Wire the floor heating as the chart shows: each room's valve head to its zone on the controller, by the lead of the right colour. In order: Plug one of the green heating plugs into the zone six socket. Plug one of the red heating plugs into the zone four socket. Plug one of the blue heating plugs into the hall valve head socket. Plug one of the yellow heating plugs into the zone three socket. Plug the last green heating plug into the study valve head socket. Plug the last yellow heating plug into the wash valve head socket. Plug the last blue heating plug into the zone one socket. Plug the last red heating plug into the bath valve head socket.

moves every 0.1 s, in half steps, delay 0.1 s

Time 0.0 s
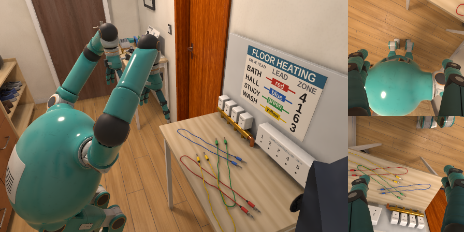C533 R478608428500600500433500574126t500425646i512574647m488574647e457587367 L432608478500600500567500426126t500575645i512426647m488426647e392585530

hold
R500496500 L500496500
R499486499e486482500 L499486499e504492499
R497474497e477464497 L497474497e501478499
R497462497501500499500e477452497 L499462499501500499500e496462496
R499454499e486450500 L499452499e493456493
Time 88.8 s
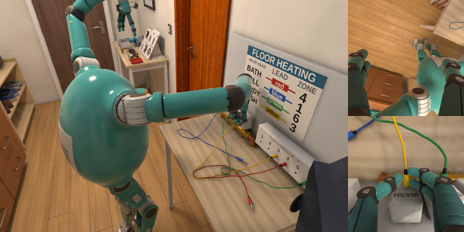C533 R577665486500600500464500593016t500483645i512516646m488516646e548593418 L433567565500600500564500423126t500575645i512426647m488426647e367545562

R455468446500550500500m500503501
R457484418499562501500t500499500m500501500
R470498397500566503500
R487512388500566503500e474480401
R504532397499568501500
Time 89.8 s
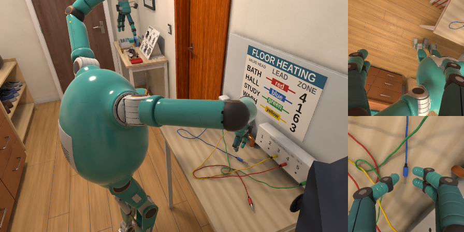C533 R572678448500600500565500576022t500480645i512519647m488519647e541590386 L433567565500600500564500423126t500575645i512426647m488426647e367545562

R507522496
R501506499500502500500
R500500500
hold
R500504500
R500522500
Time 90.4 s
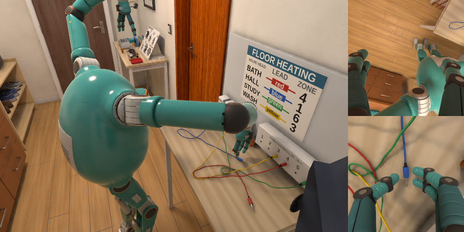C533 R574683447500600500570500572022t500480645i512519647m488519647e542593387 L433567565500600500564500423126t500575645i512426647m488426647e367545562

R497540500500498500500
R497548500
R500542503e506514514
R500526503
hold
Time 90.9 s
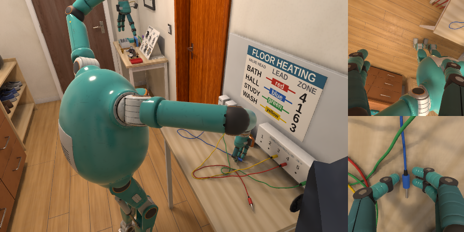C533 R574692447500600500569500572022t500479645i512519646m488519646e544597389 L433566565500600500564500423126t500575645i512426647m488426647e367544562

R499508499t500501500
Rt500504500i500496500m500496500
hold
Rt500505500i500495500m500496500
Rt500505500i500495500m500496500
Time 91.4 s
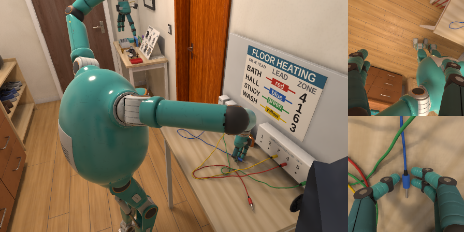C533 R573692447500600500569500572018t500481645i512516646m488516646e544597390 L433567565500600500564500423126t500575645i512426647m488426647e367544562

Rt500505500i500496500m500496500
Rt500505500i500495500m500496500
Rt500505500i500495500m500495500
Rt500506499i500495500m500495500
Rt500506499i500495500m500495500
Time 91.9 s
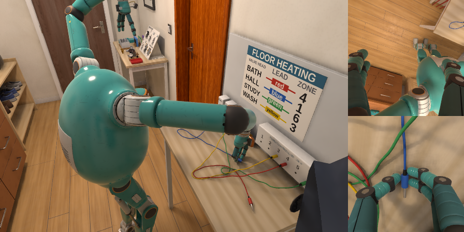C533 R573692447499600499569501572010t500483646i512509647m488511647e544596390 L432567565500600500564500423126t500575645i512426647m488426647e367544562

R503504503t500502499i500498500m500499500
R503494503t500507497i500497498m500496498
R503486503t500513495i500492496m500492496
R501480501t500517493i500489495m500488495
R499484499
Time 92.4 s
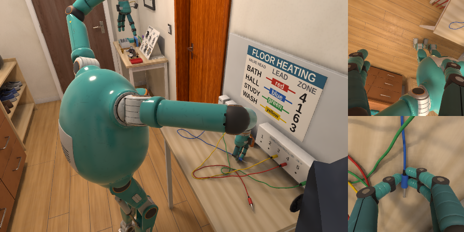C533 R574689447500600500569500572006t500485645i512507646m488509647e543595389 L433566565500600500564500423126t500575645i512426647m488426647e367544562

R499492499t500515494
hold
hold
hold
R500490497500490500500t500518492i500487494m500485494
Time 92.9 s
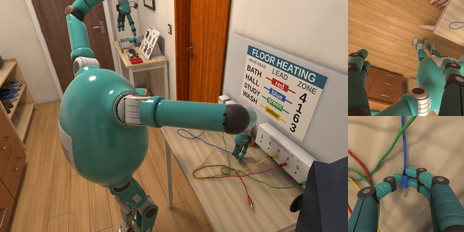C533 R573688447500600500569500572006t500486645i512507646m488510647e543595388 L433567565500600500564500423126t500575645i512426647m488426647e367544562

R500478494500476500500t500519491i500486493m500485493
R499466493500462500500
R496456493500450500500
R497450492500442500500
R497450492499440499500
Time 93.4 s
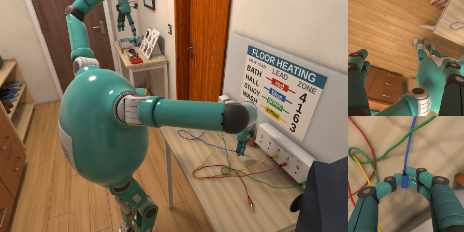C533 R573680446500600500542500591005t500486645i512507646m488509647e541592385 L433566565500600500564500423126t500575645i512426647m488426647e367544562

R497448489499440499500
R499452487499440501500
R507468493499440501500e496486496
R518486501500444500500e503494508
R530496507500448500500e509502517
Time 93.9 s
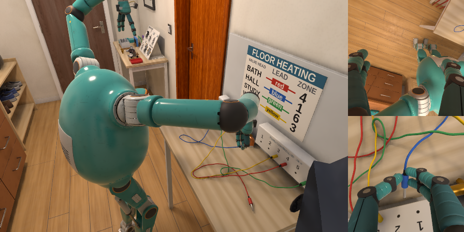C533 R574669443501600500487500599005t500486645i512507646m488509647e539587381 L433567565500600500564500423126t500575645i512426647m488426647e367544562

R537498511500454500500
R537502511500468500500
R533500510500484500500
R520498506500494500500
hold
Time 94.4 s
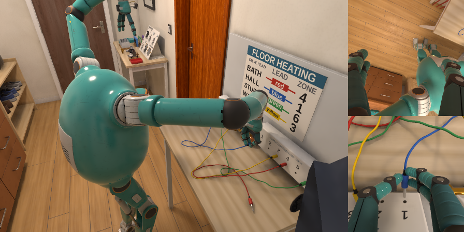C533 R583668446500600500458500591005t500486645i512507646m488509647e541589386 L433567565500600500564500423126t500575645i512426647m488426647e367544562

hold
hold
R508502503499498499500
R518504507
R520502508500498500500
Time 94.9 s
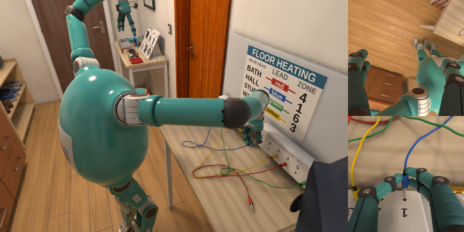C533 R584668446501600500457501590005t500486645i512507646m488509647e542589387 L433567565500600500564500423126t500575645i512426647m488426647e367544562

R517500506
R510500501
hold
hold
R510500504
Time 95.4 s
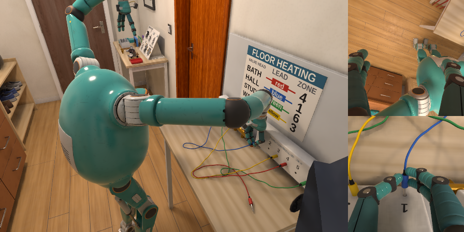C533 R587668447501600500456500590005t500486645i512507646m488509647e543590390 L433567565500600500564500423126t500575645i512426647m488426647e367544562

R517500508
R520500508
R523500511
R523500511
R525498511
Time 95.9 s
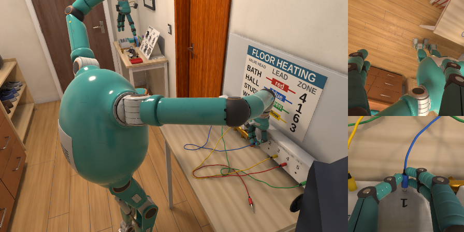C533 R591669449500600499456501590005t500486645i512507646m488509647e544592393 L432567565500600500564500423126t500575645i512426647m488426647e367544562

R528498511
R527500510
R520500508
hold
R511500506
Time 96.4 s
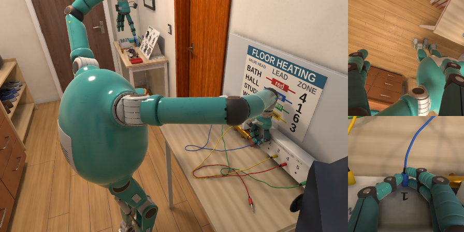C533 R594668450499600499456501590005t500486645i512507646m488509647e545593397 L432566565501600500564500423126t500575645i512426647m488426647e367544562

R504500504
R500502503
R496502501
R497502500
R497502500
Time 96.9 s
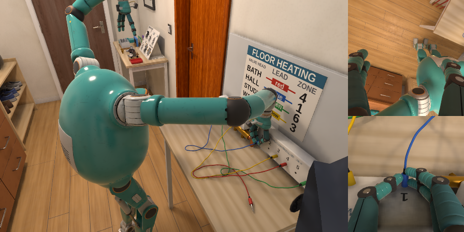C533 R593668450501600500456501590005t500486645i512507646m488509647e545592395 L433567565500600500564500423126t500575645i512426647m488426647e367544562

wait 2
R499500501t500517492i500488495m500487494
R500500503t500509496i500497498m500494497
R500498503t500498499i500509500m500506499
R499494501500502500500t500494500i500512501m500510500
R492484497500508500500t500494500i500512501m500510500
R480472489500518500500t500495501i500507501m500506501
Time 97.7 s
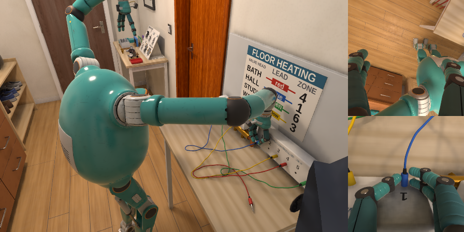C533 R593668450501600500458500591016t500482645i512515646m488515646e545592395 L433567565500600500564500423126t500575645i512426647m488426647e367544562

R470468476500536500500t500498500i500502500
R463472463500552500500e479470453
R469484446500560500500t500501500e474474446
R477494435501564501500e472482444
R480500427501564501500
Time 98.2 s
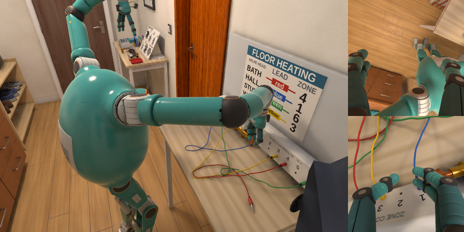C533 R585661440501600500499500600023t500480645i512519647m488519647e540586385 L433567565500600500564500423126t500575645i512426647m488426647e367545562

R483502424500564500500
R481510425499564501500
R480518429500564503500
R483528429501564501500
R484534431500564500500
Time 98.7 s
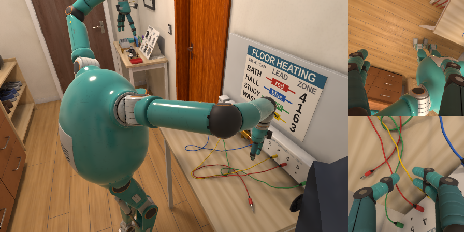C533 R580664420500600500556500583022t500480645i512519647m488519647e531583370 L433567565500600500564500423126t500575645i512426647m488426647e367545562

R483538429500564500500
R481540431500564500500
R483540432500564500500
R481540434500562500500
R483538435500560500500
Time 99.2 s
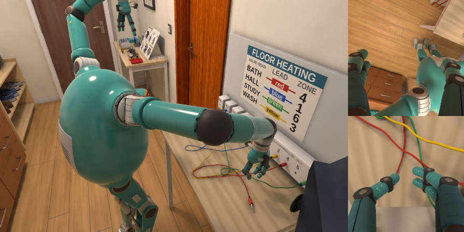C533 R575675401500600500593500536022t500480645i512519647m488519647e523582361 L433567565500600500564500423126t500575645i512426647m488426647e367545562

R483534438500556500500
R489526455500542500500
R494516472500528500500
R497506486500514500500
hold
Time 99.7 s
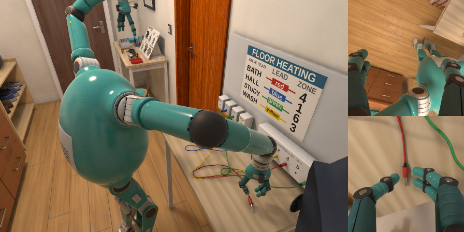C533 R572682389500600500600500496022t500480645i512519647m488519647e519581358 L433567565500600500564500423126t500575645i512426647m488426647e367545562

R500500500
hold
R501504501
R500524503500498500500
R499544504
R497552503
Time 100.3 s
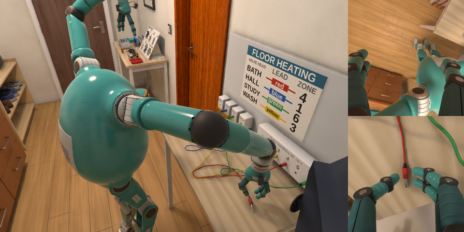C533 R572685389500600500600500496022t500480645i512519647m488519647e520581358 L433567565500600500564500423126t500575645i512426647m488426647e367545562

R497546500
R500528500
R500508500
Rt500504500i500496500m500496500
hold
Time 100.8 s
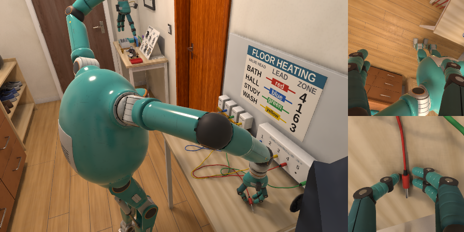C533 R572692389500600500600500496021t500480645i512519646m488519646e523585360 L432567565500600500564500423126t500575645i512426647m488426647e367545562

Rt500504500i500496500
Rt500505500i500496500m500496500
Ri500496500m500496500
Rt500505500i500496500m500496500
Rt500505500i500496500m500496500
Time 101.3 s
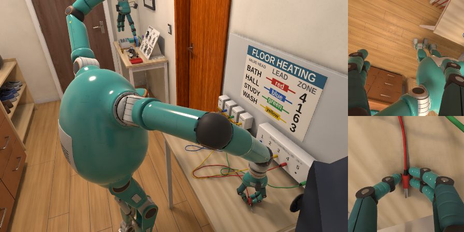C533 R571692389499600500600501496012t500483646i512512646m488513646e523585360 L432567565500600500564500423126t500575645i512426647m488426647e368545562

Rt500505500i500496500m500496500
Rt500506499i500496500m500500501
R504504499t500501499i500495500m500501500
R504496499t500504498i500499499m500497499
R503486500t500510496i500495497m500493497
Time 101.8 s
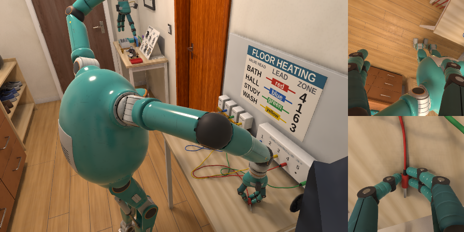C533 R571692389499600500600501496009t500484646i512508647m488512647e523584360 L433567565500600500564500423126t500575645i512426647m488426647e368545562

R501480501t500515494i500491495m500489495
R500484500t500515494i500490496m500488495
Ri500490496
R500498500
hold
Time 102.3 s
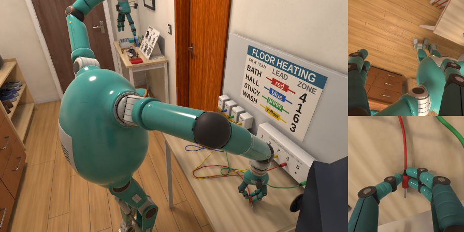C533 R572689389500600500600500497006t500487645i512508646m488511646e522583359 L433566565500600500564500423126t500575645i512426647m488426647e367545562

hold
R499480507500492500500t500518492i500487494m500485494
R496458518500482500500t500519491i500486494
R493434535500472500500
R490420550500464500500m500484493
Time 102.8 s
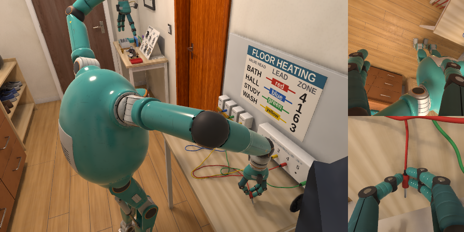C533 R571682392500600500600500506005t500487645i512508646m488511647e520582358 L433566565500600500564500423126t500575645i512426647m488426647e367545562

R490428569500460500500
R492442585499458501500
R489460596500458503500
R486476602501460501500
R483484605500460500500e544510544
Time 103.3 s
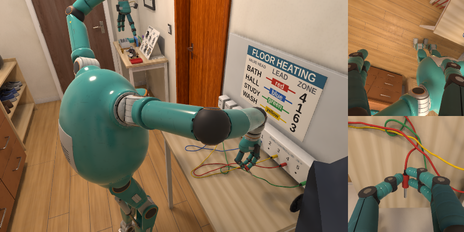C533 R568666413500600500591500542005t500487645i512508646m488511647e521580360 L433567565500600500564500423126t500575645i512426647m488426647e367545562

R481490605500460500500
R476494606500462500500
R471504606500462500500
R473504606500462500500
R478504605501462501500
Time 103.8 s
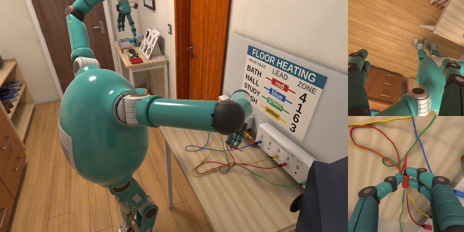C533 R562665442500600500569500573005t500487645i512508646m488511647e534584374 L433567565500600500564500423126t500575645i512426647m488426647e367544562

R475502608501460501500e541510583
R469500610500460500500
R469500610501462499500
R471502606503462500500
R473502603500460500500
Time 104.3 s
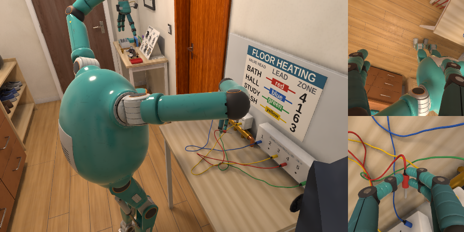C533 R554665472500600500537500593005t500487645i512508646m488511647e545588398 L433567565500600500564500423126t500575645i512426647m488426647e367545562

R476502598500462500500e512510596
R476502600501462499500e505508595
R475500602501460499500e499510595
R473500603501460501500e492514599
R472502605501462501500
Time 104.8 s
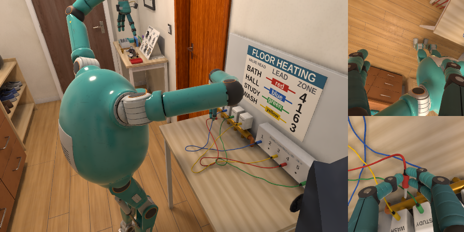C533 R547665500500600500500500600005t500487645i512508646m488511647e547591424 L433567565500600500564500423126t500575645i512426647m488426647e367545562

R475500605501462499500
R485502603501460499500
R507512595501462499500
R529524579501468499500
R537520551501478499500
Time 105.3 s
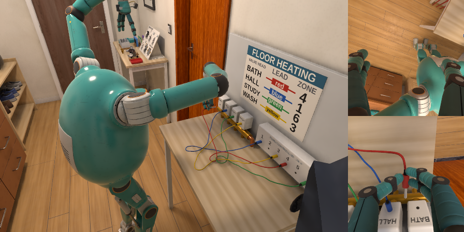C533 R544667527500600500465500594005t500487645i512507646m488511647e540597451 L433567565500600500564500423126t500575645i512426647m488426647e367545562

R534510525501488499500
R521502510
R507502504
hold
hold
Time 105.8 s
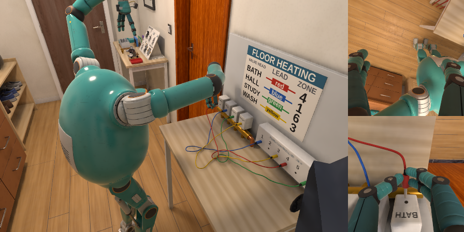C533 R550669533500600500458500591005t500487645i512507646m488511647e535601460 L433566565500600500564500423126t500575645i512426647m488426647e367545562

hold
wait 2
R506498503500502500500
R513496507
R516496510
R516498510
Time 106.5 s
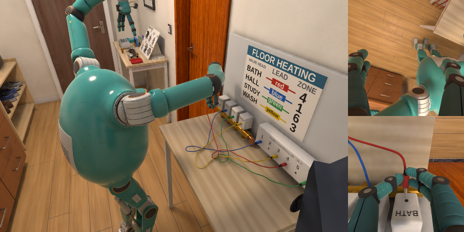C533 R551669533500600500459500591005t500487645i512507646m488511647e535601461 L433567565500600500564500423126t500575645i512426647m488426647e367545562

hold
R503498503
hold
R500500500
hold
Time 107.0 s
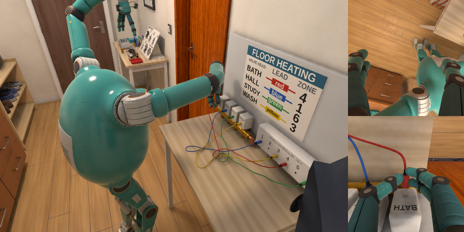C533 R553669535500600500459500591005t500487645i512507646m488510647e533601463 L433567565500600500564500423126t500575645i512426647m488426647e367545562

R501500501
R508500503
R516500507
R520498508
R525498508
R527498507
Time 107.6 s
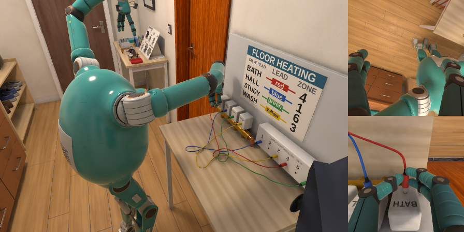C533 R556668536500600500458500591005t500487645i512507646m488510647e532602465 L432566565500600500564500423126t500575645i512426647m488426647e367545562

R527498507
R531500508
R528502508
R521500504
hold
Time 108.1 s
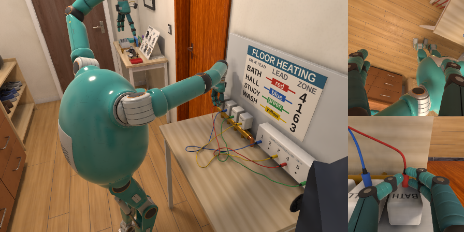C533 R559668537499600499458500591004t500487645i512507646m488510647e527604471 L432566565500600500564500423126t500575645i512426647m488426647e367545562

R513502501
R504500499t500515493i500490495m500488495
R500500497t500511495i500493497m500491496
R496500496t500506498i500497499m500494498
R496500496500500500500t500505498m500495498
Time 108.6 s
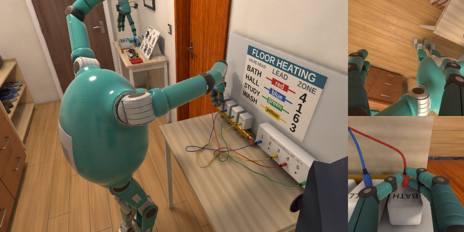C533 R559668537500600500459500591005t500487645i512507646m488511647e529603469 L433567565500600500564500423126t500575645i512426647m488426647e367545562

hold
Rt500506497m500494497
Rt500507497i500495498m500493497
Rt500508497
R497500500t500505498i500498498m500496498
R497496500t500500499i500504499m500500499
R492488500t500494500i500510500m500507499e504484496
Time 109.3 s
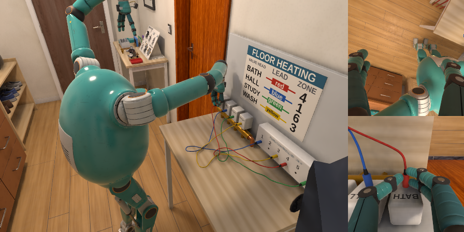C533 R559668537500600500459500591006t500487645i512508646m488511647e529603468 L433567565500600500564500423126t500575645i512426647m488426647e367545562

R483476497t500496500i500508501m500505500e513476484
R466464486t500492501i500509501m500508501e527468462
R446452475t500495501e532458448
R429452469t500490500i500510500m500510500
R418456469t500497500i500504500m500504500
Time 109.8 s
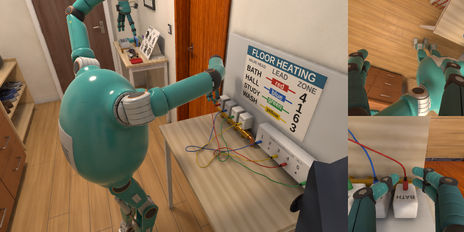C533 R547658532501600500458500591027t500477646i512521646m488521647e536593458 L433566565500600500564500423126t500575645i512426647m488426647e367545562

R412458469t500491500i500510500m500510500
R415456469t500497500i500504500m500504500
R419458471t500489500i500511500m500511500e504462476
R425460471t500497500i500503500m500503500
R442468476t500490500i500510500m500510500
